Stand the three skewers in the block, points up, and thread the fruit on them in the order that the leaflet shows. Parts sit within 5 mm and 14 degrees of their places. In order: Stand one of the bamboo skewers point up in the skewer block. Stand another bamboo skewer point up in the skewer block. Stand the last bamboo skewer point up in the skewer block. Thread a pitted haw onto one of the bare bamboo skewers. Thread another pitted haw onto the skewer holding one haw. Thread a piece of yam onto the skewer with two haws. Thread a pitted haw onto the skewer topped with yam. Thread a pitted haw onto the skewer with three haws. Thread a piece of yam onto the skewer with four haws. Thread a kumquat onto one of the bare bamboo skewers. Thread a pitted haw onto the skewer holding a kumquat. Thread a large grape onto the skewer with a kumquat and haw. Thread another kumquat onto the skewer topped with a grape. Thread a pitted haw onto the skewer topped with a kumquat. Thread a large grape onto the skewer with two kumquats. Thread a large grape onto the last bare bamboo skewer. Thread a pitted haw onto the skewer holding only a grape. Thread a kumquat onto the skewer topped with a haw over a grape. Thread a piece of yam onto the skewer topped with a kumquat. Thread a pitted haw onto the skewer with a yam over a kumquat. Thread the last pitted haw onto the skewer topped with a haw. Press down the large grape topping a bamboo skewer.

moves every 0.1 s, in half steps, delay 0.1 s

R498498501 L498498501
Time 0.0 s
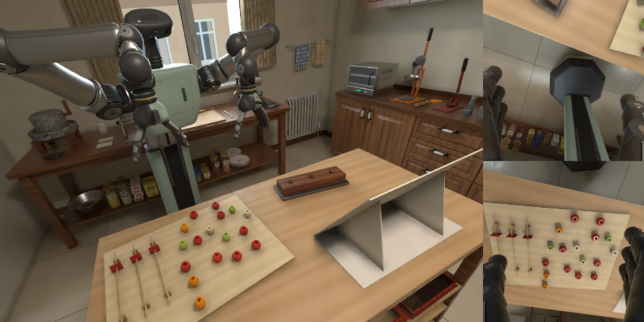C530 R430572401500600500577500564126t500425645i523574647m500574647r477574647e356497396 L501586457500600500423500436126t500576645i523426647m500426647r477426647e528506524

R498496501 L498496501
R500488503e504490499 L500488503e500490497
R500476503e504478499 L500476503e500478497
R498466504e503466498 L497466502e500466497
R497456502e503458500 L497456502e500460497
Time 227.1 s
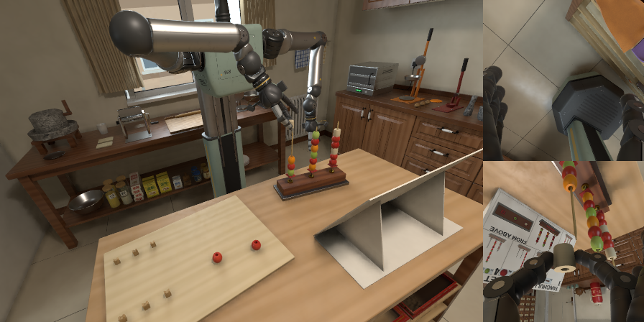C530 R535570431552584485527501596019t500481645i523587641m500519647r477586641e436495404 L595657552510599487454493411126t500576645i523426647m500426647r477426647e605521601

R504492512
hold
hold
hold
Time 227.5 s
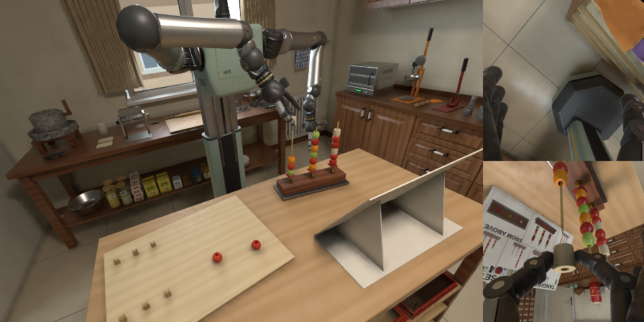C530 R536569432552584485527501596019t500481645i523587641m500519647r477586641e437494404 L594656552510599487454493411126t500576645i523426647m500426647r477426647e605521601

hold
hold
hold
hold
hold
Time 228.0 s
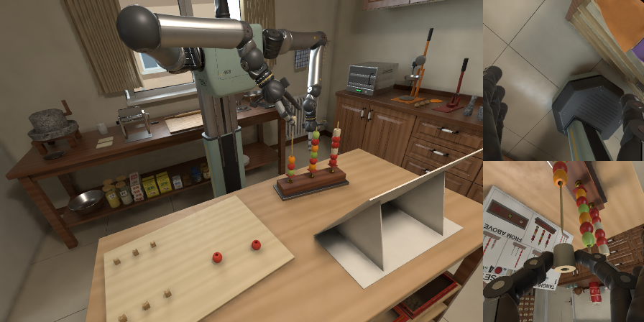C530 R536569432552584485527501596019t500481645i523587641m500519647r477586641e437494404 L595656552510599487454493411126t500576645i523426647m500426647r477426647e605521601

R497508500
R498518501
R498526501
R497528500
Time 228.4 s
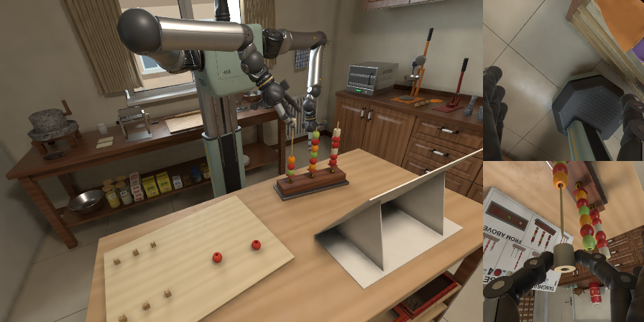C530 R536574432552584485527501596019t500481645i523587641m500519647r477586641e438496404 L595656552510599487454493411126t500576645i523426647m500426647r477426647e605521601

R496528501
R496528501
R496540501
R494556499
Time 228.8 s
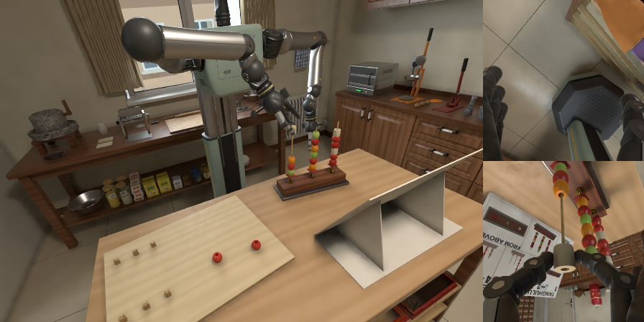C530 R536580432552584485527501596019t500481645i523587641m500519647r477586641e439502403 L595656552510599487454493411126t500576645i523426647m500426647r477426647e605521601

R493570500e501544494
R493576500e504550495
R494568502e502550496
R494552502t500503499m500494498e497542500
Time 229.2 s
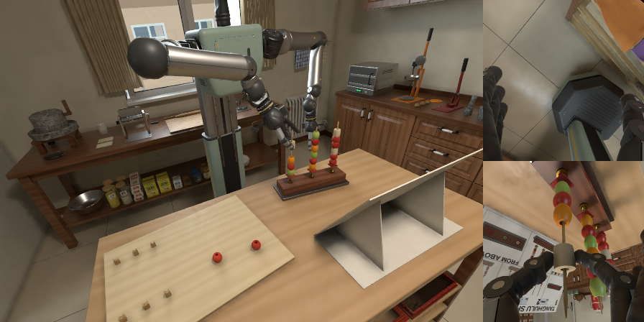C530 R535597432552584485527501596019t500481645i523587641m500519647r477586641e440512401 L595656552510599487454493411126t500576645i523426647m500426647r477426647e605521601

R496536501t500501500m500498500e499528498
R496522501t500499500m500501500e500514500
R498508501
R498500501t500499500m500501500
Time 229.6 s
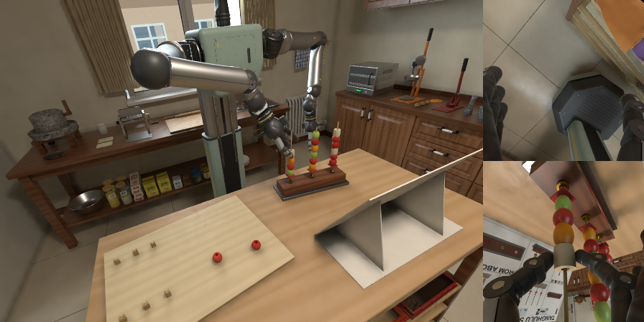C530 R535602432552584485527501596022t500480645i523587641m500520647r477586641e440516401 L594656552510599487454493411126t500576645i523426647m500426647r477426647e605521601

Rt500499500
Rt500497500m500503500
Rt500493500i500505497m500506500r500505497
R496500501t500493500i500510493r500510493
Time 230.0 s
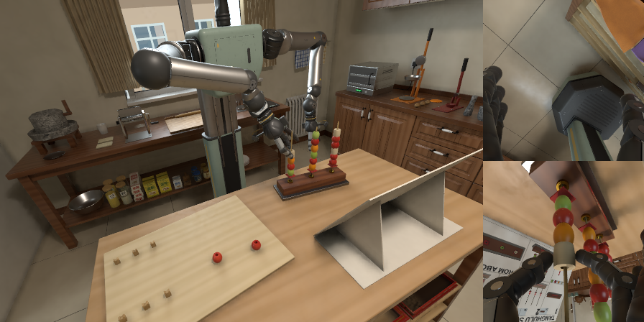C530 R535602432552584485527501596030t500476645i523589639m500524647r477589639e440516401 L595656552510599487454493411126t500576645i523426647m500426647r477426647e605521601

R488508501t500494500i500512491r500512492
R480518503i500510492r500510493
R468530497i500507495r500507494
R456540485i500504497r500504497
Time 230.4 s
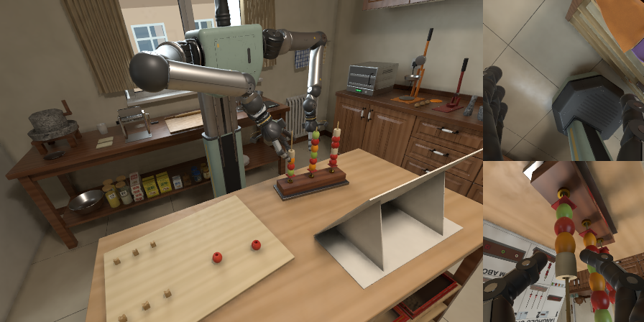C530 R532606432552584485527501596036t500472645i523601631m500526647r477600632e436519401 L595656552510599487454493411126t500576645i523426647m500426647r477426647e605521601

R443546465t500498500m500502500
R440544445
R440542430e410516513
R440538425e420508518
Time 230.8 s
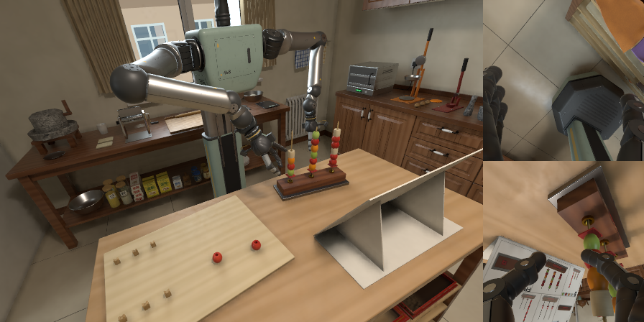C530 R518617419552584485527501596040t500471645i523602630m500528647r477602630e418524403 L594656552510599487454493411126t500576645i523426647m500426647r477426647e605521601

R445532421i500500499e429500516
R446530418
R446528416i500501499r500500499
R448524419
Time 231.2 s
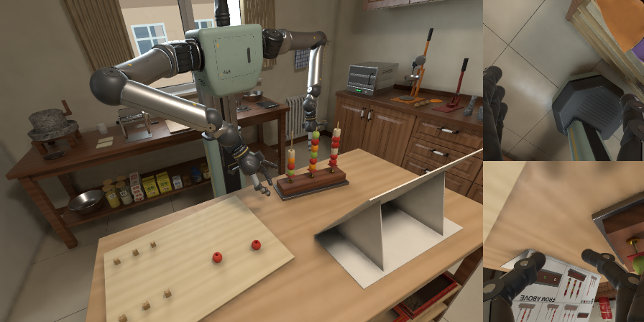C530 R507623401552584485527501596040t500470645i523599632m500528647r477601630e404525407 L594656552510599487454493411126t500576645i523426647m500426647r477426647e605521601

R448520411i500503498r500501499
R451516409i500503497
R454514409i500502498e488492504
R458512411
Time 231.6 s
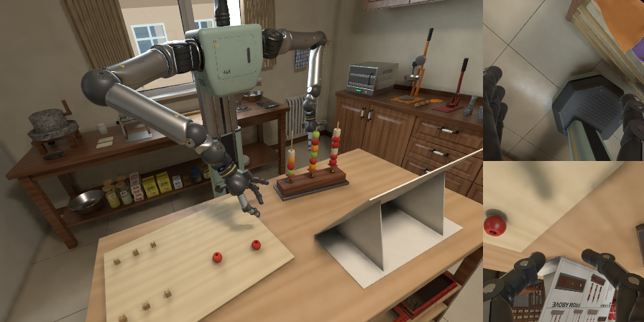C530 R498627384552584485527500596040t500470645i523602630m500528647r477603629e399525409 L594656552510599487454493411126t500576645i523426647m500426647r477426647e605521601

R460508415
R466506428
R474504449
R484502469
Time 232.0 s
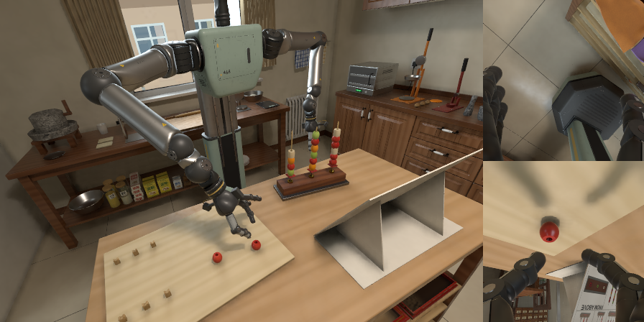C530 R491629367552584485527500596040t500470645i523602629m500528647r477603629e399525409 L594656552510599487454493411126t500576645i523426647m500426647r477426647e605521601

R493500488
hold
hold
hold
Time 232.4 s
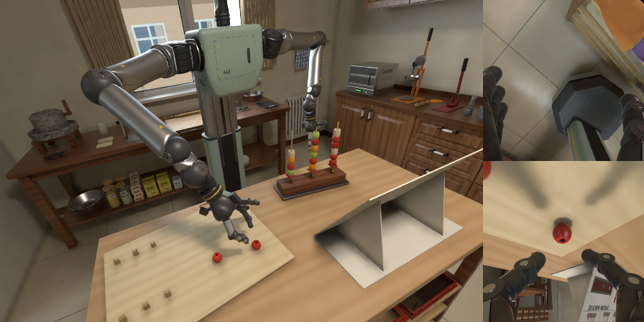C530 R490629366552584485527501596040t500470645i523602629m500528647r477603629e399525409 L594656552510599487454493411126t500576645i523426647m500426647r477426647e605521601

hold
R509506498
R519518495
R524538495
R519554495t500502500m500497500
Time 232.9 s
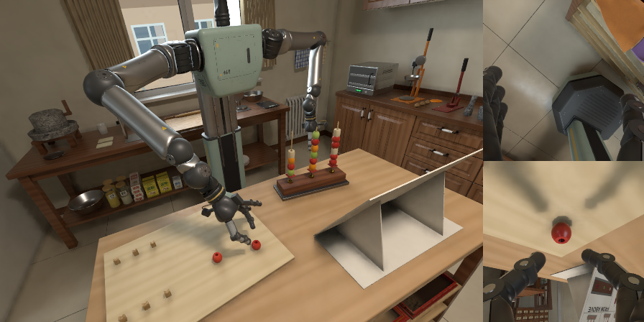C530 R494633365552584485527500596040t500470645i523602629m500528647r477603629e404528408 L594656552510599487454493411126t500576645i523426647m500426647r477426647e605521601

R510550497t500506500m500494500
R502534499m500494500
R498514501t500506500m500493500
Rt500506500
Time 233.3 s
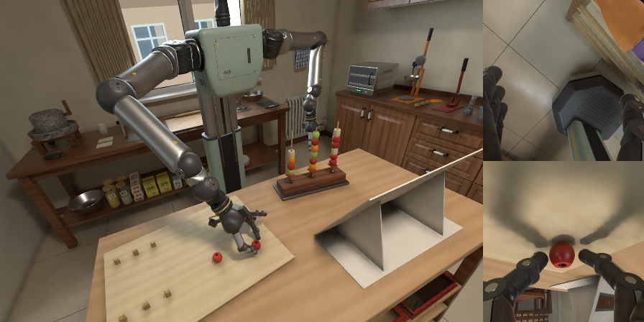C530 R495642364552584485527500596029t500476645i523602629m500522647r477603629e408532407 L594656552510599487454493411126t500576645i523426647m500426647r477426647e605521601

Rt500504499i500499501m500494498r500498501
R498498501t500505498i500494505m500492497r500494505
Rt500505498m500491497r500494505
Ri500494505r500494504
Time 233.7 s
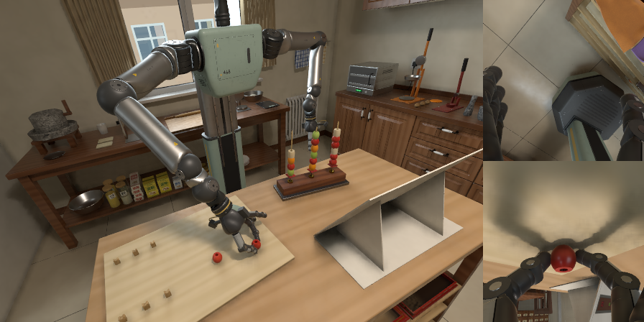C530 R495642364552584485527501596024t500478645i523598633m500519647r477598632e408532407 L594656552510599487454493411126t500576645i523426647m500426647r477426647e605521601

Ri500494505r500494505
R498496501i500494505r500494504
R500484503e499488498
R502468506i500499500r500493504e498480497
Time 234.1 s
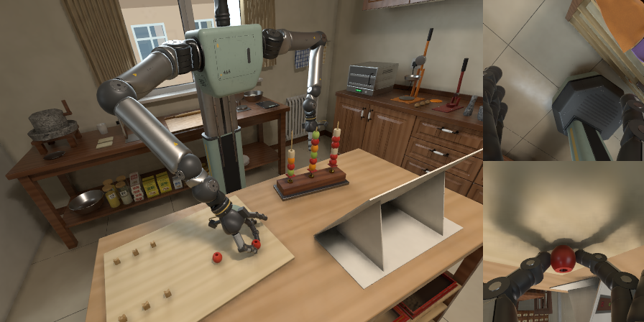C530 R495641364552584485527501596023t500478645i523593637m500519646r477592637e408531407 L594656552510599487454493411126t500576645i523426647m500426647r477426647e605521601

R508446517
R515426529
R523412543
R529408551
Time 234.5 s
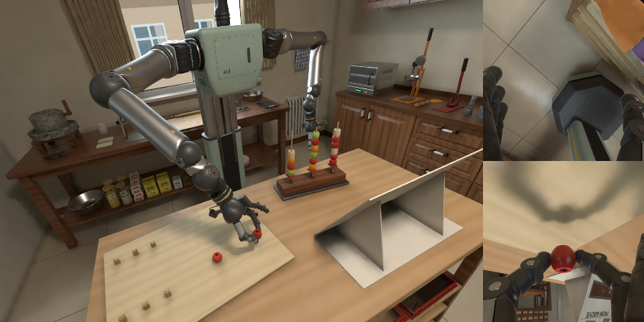C530 R499626370552584485527501596023t500478645i523589640m500519646r477587640e403524408 L594656552510599487454493411126t500576645i523426647m500426647r477426647e605521601

R534406557
R535410559e494462499
R534414562e505462496
R537416565e512464496
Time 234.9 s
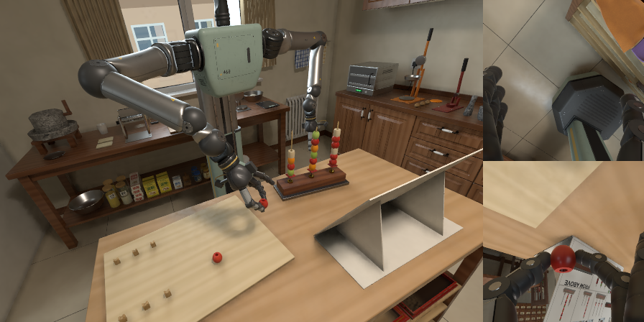C530 R505608381552584484527501596023t500478645i523588640m500519646r477587640e400516408 L594656552510599487454493411126t500576645i523426647m500426647r477426647e605521601

R536416568
R536420571
R539424571
R543428573
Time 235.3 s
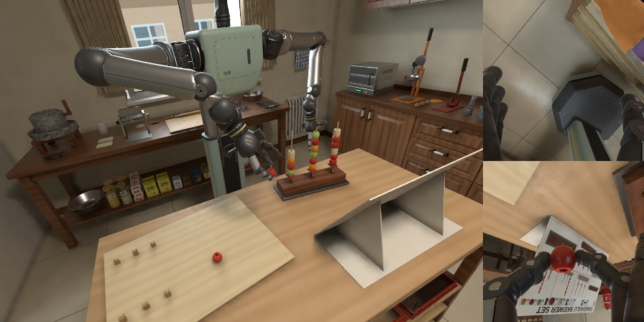C530 R515589398552584484527501596023t500478645i523588640m500519646r477587640e405509407 L594656552510599487454493411126t500576645i523426647m500426647r477426647e605521602

R545432576
R544436577e562452488
R546442583e570450490
R548452584e580454492
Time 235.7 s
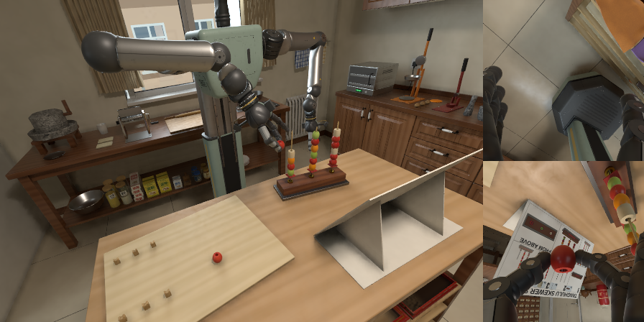C530 R523576412552584484527501596023t500478645i523588640m500519646r477587640e417499404 L595656552510599487454493411126t500576645i523426647m500426647r477426647e605521601

R547466582e589460498
R544474577e583466500
R532486559e564478502
R519494535e542488503
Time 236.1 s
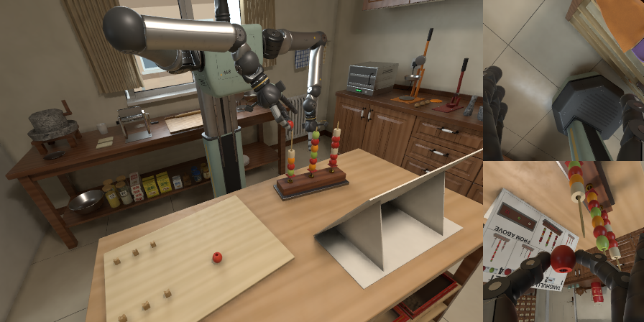C530 R534570429552584485527501596023t500478645i523588640m500519646r477587640e435492405 L595656552510599487454493411126t500576645i523426647m500426647r477426647e605521601

R505498516
hold
hold
hold
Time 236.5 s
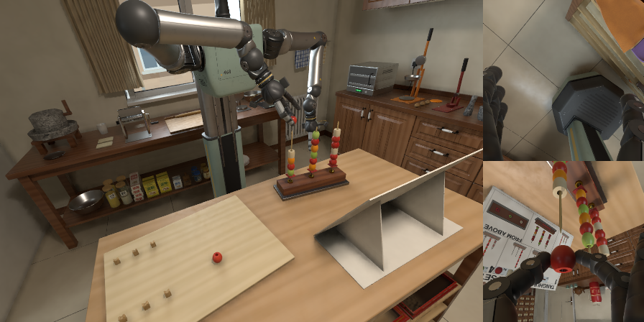C530 R536570432552584485527501596023t500478645i523588640m500519646r477587640e437491405 L594656552510599487454493411126t500576645i523426647m500426647r477426647e605521601

R498508501
R497520500
R496528498
R494530499
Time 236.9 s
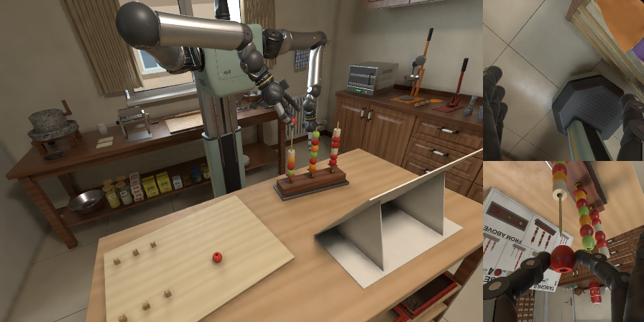C530 R536573432552584485527501596023t500478645i523588640m500519646r477587640e438494404 L595656552510599487454493411126t500576645i523426647m500426647r477426647e605521601

R496530501
R496532501
R496546501
R496560501e507540492
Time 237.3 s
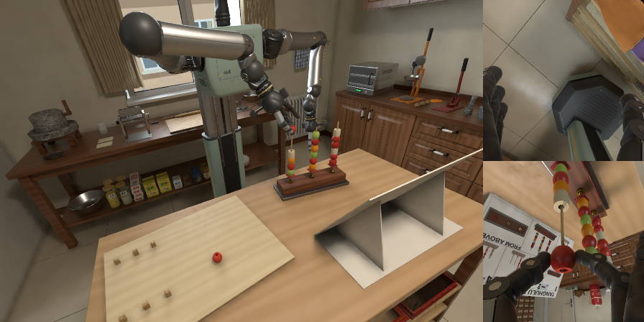C530 R535580432552584485527501596023t500478645i523588640m500519646r477587640e439500403 L594656552510599487454493411126t500576645i523426647m500426647r477426647e605521601

R496562501e508540494
R498556501t500504499i500504497m500495499e509538496
R498540501t500501500i500501499m500498500
R497524502t500499500i500501500m500501500
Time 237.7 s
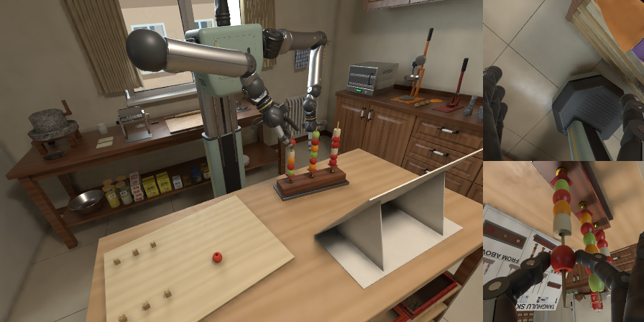C530 R536593432552584485527501596024t500478645i523588640m500520647r477587640e440508402 L594657552510599487454493411126t500576645i523426647m500426647r477426647e605521601

R496510501
Rt500499500
Rt500499500m500501500
Rt500496500i500499501m500503500
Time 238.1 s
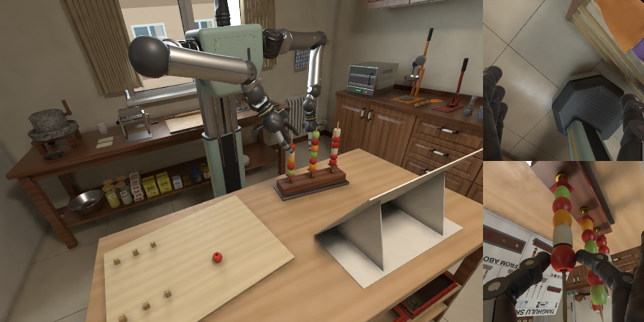C530 R535595432552584485527501596026t500477645i523589640m500521647r477587640e440509402 L595656552510599487454493411126t500576645i523426647m500426647r477426647e605521601

Rt500493500i500505497m500508500r500505497
R497500502i500509493r500509494
R491510502i500507495r500512492
R482524503i500504497r500510493
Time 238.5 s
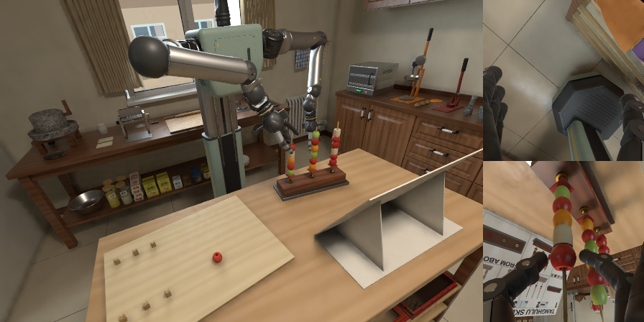C530 R535596432552584485527501596039t500471645i523592638m500528647r477593637e440510402 L595656552510599487454493411126t500576645i523426647m500426647r477426647e605521601

R469544506i500504497
R459562506i500504496r500504497
R450562490i500505496e446544498
R443552471e424534502
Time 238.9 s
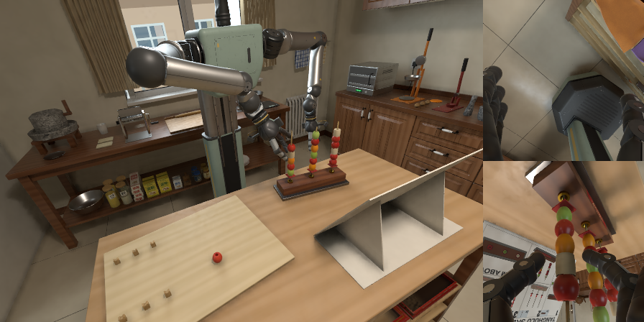C530 R529607433552584485527501596041t500470645i523596635m500529647r477602630e432518401 L595656552510599487454493411126t500576645i523426647m500426647r477426647e605521601

R436536448e403520508
R425528431i500504496e392510519
R424520422i500503497r500500499e390502523
R424520422i500503497e402502529
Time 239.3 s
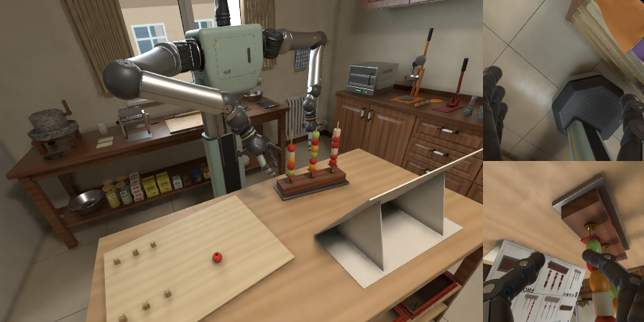C530 R512615418552584485527501596041t500470645i523599632m500529647r477602630e410521405 L594656552510599487454493411126t500576645i523426647m500426647r477426647e605521601

R427518420i500503498r500501499e417502533
R428518419e423498531
R427520420i500503497r500503498e440498530
R428522422r500503497
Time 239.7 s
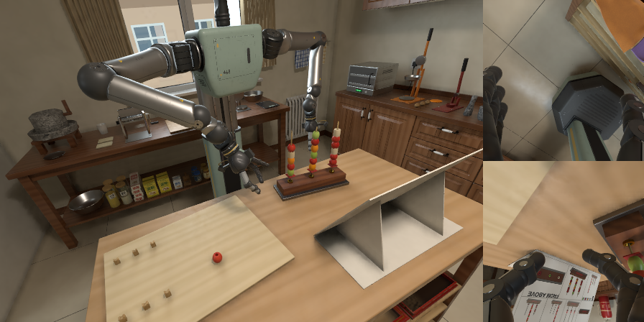C530 R499619403552584485527501596041t500470645i523601630m500529647r477600631e393521412 L594656552510599487454493411126t500576645i523426647m500426647r477426647e605521601

R430520420i500501499r500502498
R431518419
R430520420
R430522420
